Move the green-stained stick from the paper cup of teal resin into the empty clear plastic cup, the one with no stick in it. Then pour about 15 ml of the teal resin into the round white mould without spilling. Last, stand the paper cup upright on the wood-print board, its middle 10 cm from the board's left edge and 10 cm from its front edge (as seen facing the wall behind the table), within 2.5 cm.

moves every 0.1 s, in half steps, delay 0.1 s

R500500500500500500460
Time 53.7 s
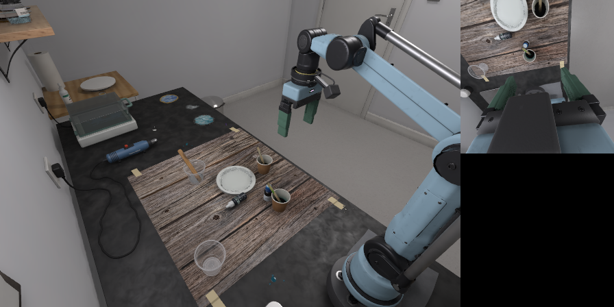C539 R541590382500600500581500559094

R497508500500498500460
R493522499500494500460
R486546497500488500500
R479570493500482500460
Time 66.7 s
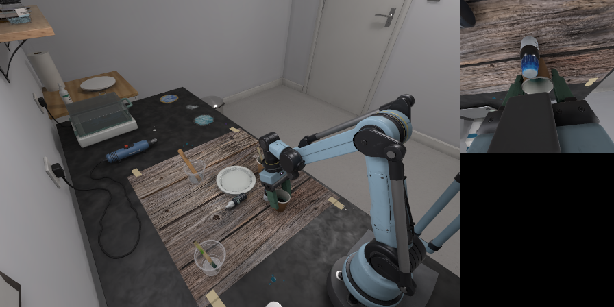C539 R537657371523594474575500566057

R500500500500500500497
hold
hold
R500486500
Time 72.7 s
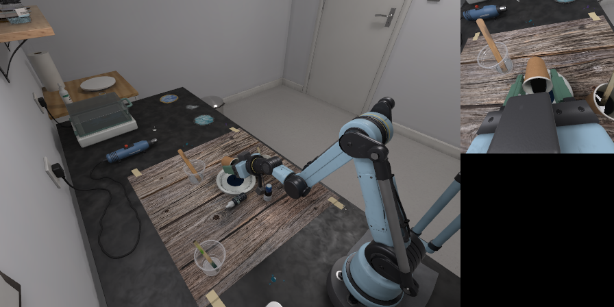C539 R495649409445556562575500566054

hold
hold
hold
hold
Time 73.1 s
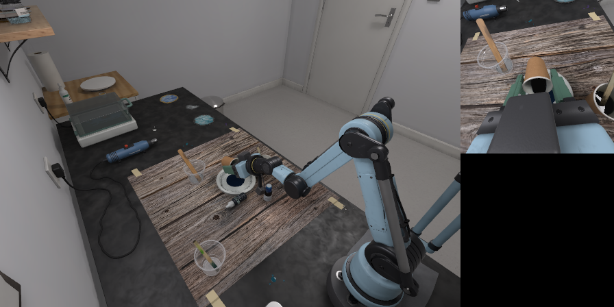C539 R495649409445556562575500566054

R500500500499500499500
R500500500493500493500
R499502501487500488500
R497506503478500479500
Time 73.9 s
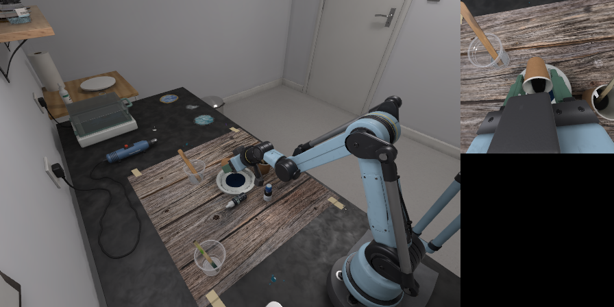C539 R495650409457576549575500566054

R504498498468500472500
R508490497468500472500
R513482495468500472500
R517476494468500472500
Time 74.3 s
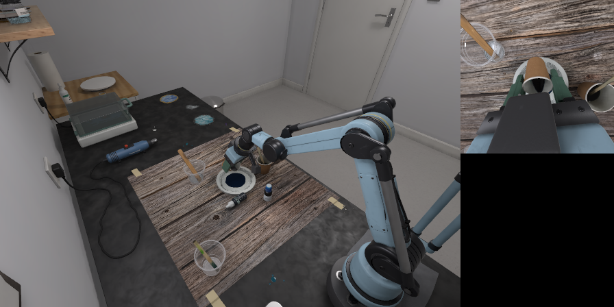C539 R496649409473591532575500566054

R521474492468500472500
R525476491468500472500
R535476487468500472500
R558482478471500475500
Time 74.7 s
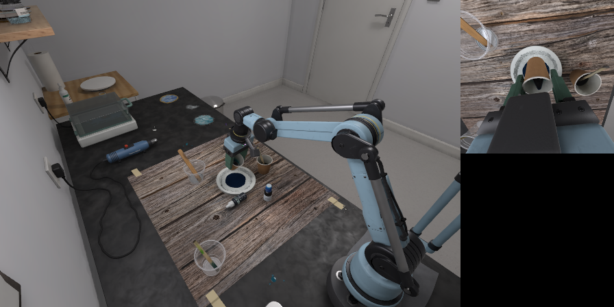C539 R500644407490599512575500566054

R581488470474500478500
R602494462478500482500
R614496459481500482500
R619498456483500483500
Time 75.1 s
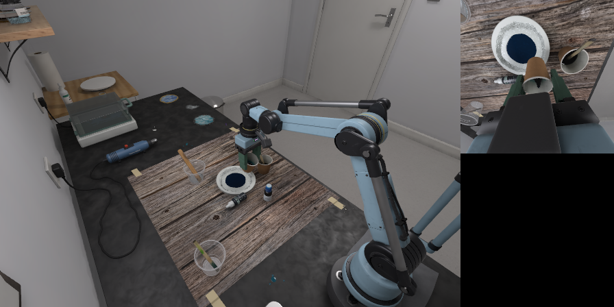C539 R515642402504600496575500566054

R619500456484500485500
R619500456483500486500
R618500458483500486500
R619502459483500483500
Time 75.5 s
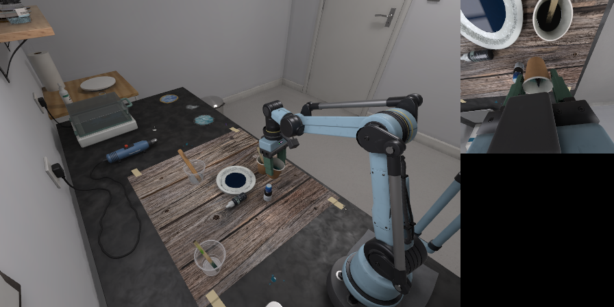C539 R540642393514598483575501566054

R614510459484500485500
R593536467487500488500
R563560477491500492500
R532566489
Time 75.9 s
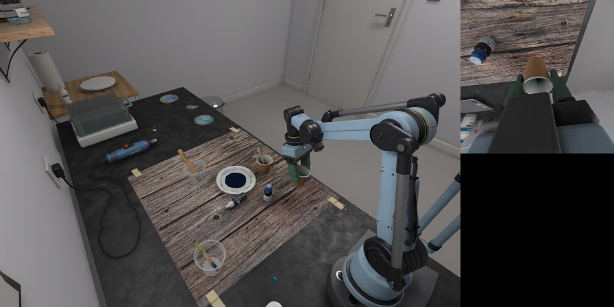C539 R557646387521595476575500566054

R513554495
R503538500
R501526501
R499514501
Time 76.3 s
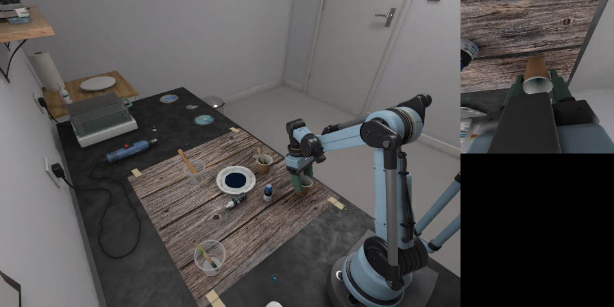C539 R560655386522594475575500566054

R500506500
hold
R500500500
hold
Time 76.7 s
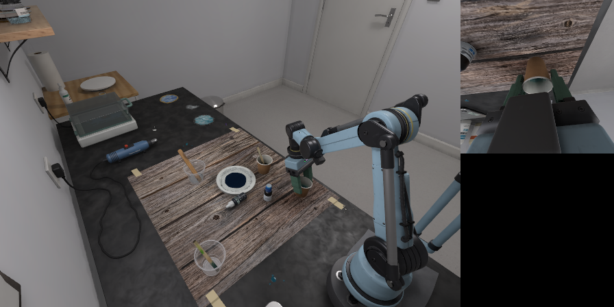C539 R560657386522594475575500566054

R500500500499500499500
R500500500499500499523
hold
hold
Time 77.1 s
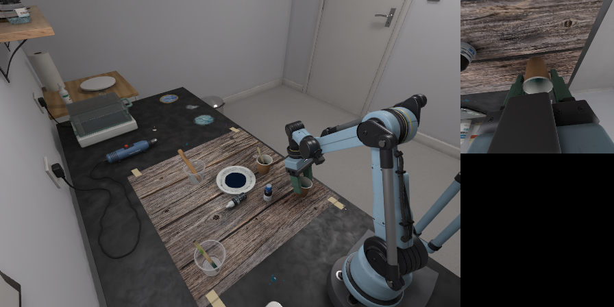C539 R560657386523594474575500566054

hold
hold
hold
R500498500
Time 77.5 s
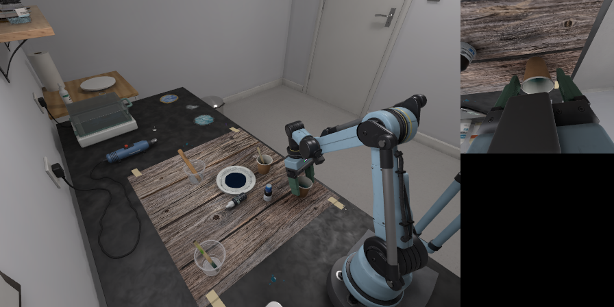C539 R560657386523594474575500566077

R500488500
R500472500
R500446500
R500424500
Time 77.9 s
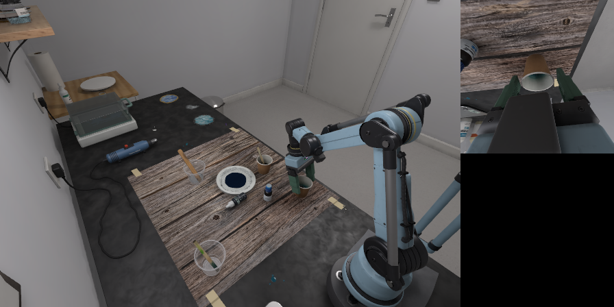C539 R560653386523594474575500566077

R500412500
R500414500
R500432500
R500452500
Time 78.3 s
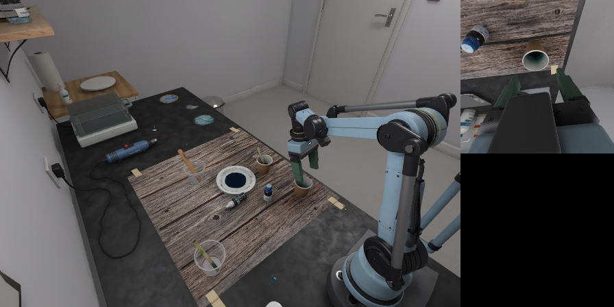C539 R560637386523594474575500566077

R500474500
hold
hold
hold
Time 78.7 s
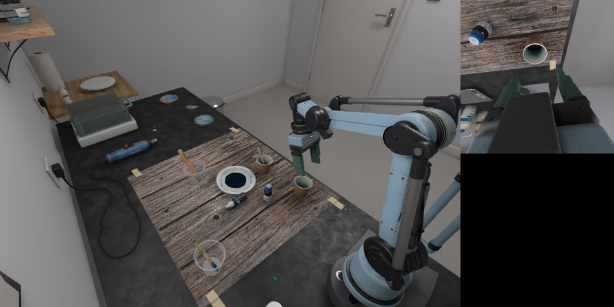C539 R560633386523594474575500566077

R500500500
hold
hold
hold
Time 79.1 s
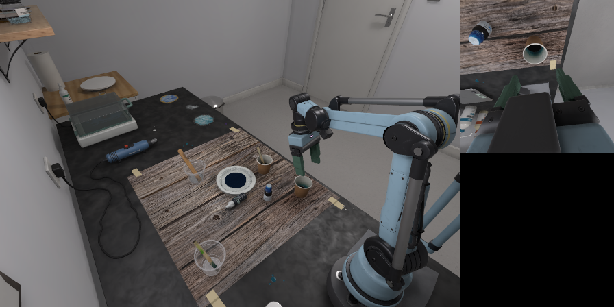C539 R560633386523594474575500566077

hold
hold
hold
hold
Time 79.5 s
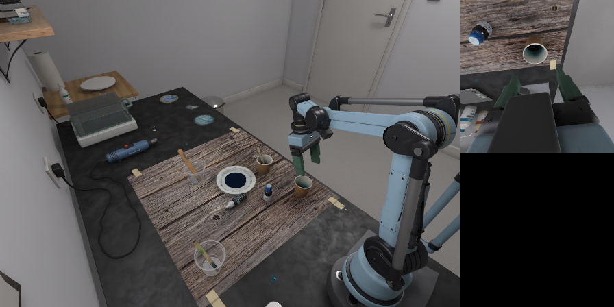C539 R560633386523594474575500566077

hold
hold
hold
hold
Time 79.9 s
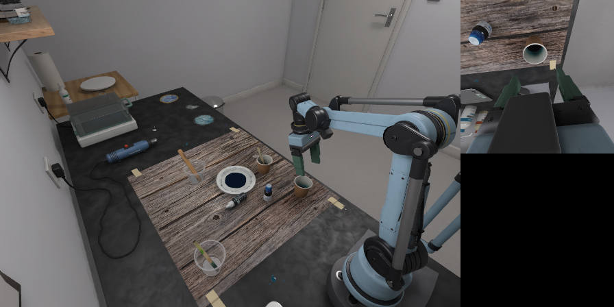C539 R560633386523594474575500566077

done
